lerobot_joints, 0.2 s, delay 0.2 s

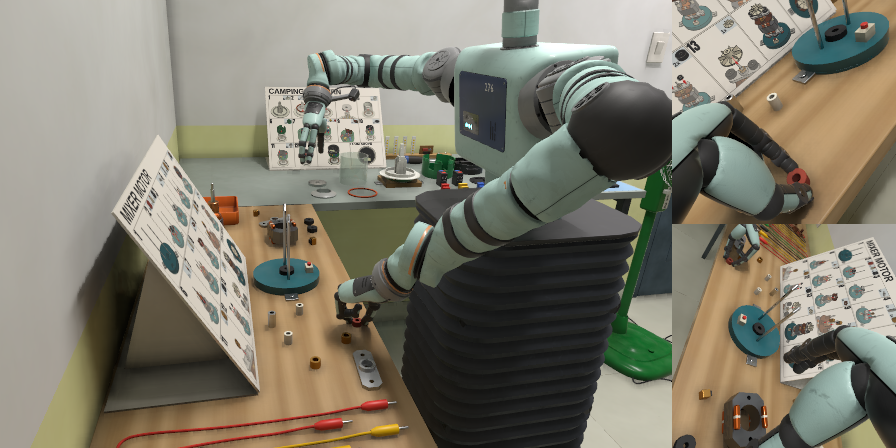R joints 52 81 -39 131 108 -67 17, 401 -184 196, 0 0 -100, 47 88 0, 81, tips 13 -10 103, 18 89 104, 3 90 105. L joints 74 80 -109 123 7 -20 114, 394 217 13, -12 -33 -94, -94 34 0, 5, tips 13 -26 105, 13 -50 106, 5 -37 58. Torso joints 230. Base. Camera 587 891 452, -21 -91 -36, -98 21 4
{"right_j1.pos": 51.8, "right_j2.pos": 80.6, "right_j3.pos": -38.6, "right_j4.pos": 130.6, "right_j5.pos": 108.3, "right_j6.pos": -66.8, "right_j7.pos": 17.2, "right_grip.pos": 100, "right_thumb_x.pos": 12.7, "right_thumb_y.pos": -10.3, "right_thumb_z.pos": 103.3, "right_index_x.pos": 17.8, "right_index_y.pos": 89.0, "right_index_z.pos": 104.3, "right_middle_x.pos": 3.4, "right_middle_y.pos": 89.5, "right_middle_z.pos": 105.2, "left_j1.pos": 73.6, "left_j2.pos": 80.3, "left_j3.pos": -109.0, "left_j4.pos": 122.7, "left_j5.pos": 7.4, "left_j6.pos": -20.4, "left_j7.pos": 114.4, "left_grip.pos": 6, "left_thumb_x.pos": 13.0, "left_thumb_y.pos": -26.0, "left_thumb_z.pos": 104.5, "left_index_x.pos": 13.1, "left_index_y.pos": -50.0, "left_index_z.pos": 105.5, "left_middle_x.pos": 5.3, "left_middle_y.pos": -36.6, "left_middle_z.pos": 58.5, "t1.pos": 230.5, "forward.pos": 0.0, "left.pos": 0.0, "turn_left.pos": 0.0}

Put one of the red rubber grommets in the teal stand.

{"right_j1.pos": 51.7, "right_j2.pos": 80.6, "right_j3.pos": -38.6, "right_j4.pos": 130.7, "right_j5.pos": 108.3, "right_j6.pos": -66.8, "right_j7.pos": 17.2, "right_grip.pos": 100, "right_thumb_x.pos": 12.6, "right_thumb_y.pos": -10.2, "right_thumb_z.pos": 103.3, "right_index_x.pos": 17.8, "right_index_y.pos": 89.0, "right_index_z.pos": 104.3, "right_middle_x.pos": 3.4, "right_middle_y.pos": 89.4, "right_middle_z.pos": 105.3, "left_j1.pos": 83.7, "left_j2.pos": 84.1, "left_j3.pos": -114.9, "left_j4.pos": 127.4, "left_j5.pos": 15.3, "left_j6.pos": -20.1, "left_j7.pos": 110.1, "left_grip.pos": 0, "left_thumb_x.pos": 13.1, "left_thumb_y.pos": -30.6, "left_thumb_z.pos": 103.4, "left_index_x.pos": 13.3, "left_index_y.pos": -46.0, "left_index_z.pos": 104.3, "left_middle_x.pos": 5.3, "left_middle_y.pos": -36.4, "left_middle_z.pos": 58.1, "t1.pos": 230.5, "forward.pos": 0.0, "left.pos": 0.0, "turn_left.pos": 0.0}
